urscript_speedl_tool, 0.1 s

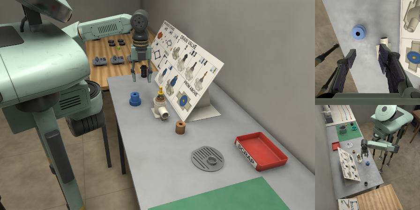R -62 453 881, 0 100 0, 99 0 12, 53. Base. Camera 611, 1 56 83, 100 -2 0

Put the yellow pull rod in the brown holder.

speedl(in_tool([-0.123, 0.163, -0.059, 0.00, 0.00, 0.00]), a=5)
rq_move(142)
set_base([0.000, 0.000, 0.00])
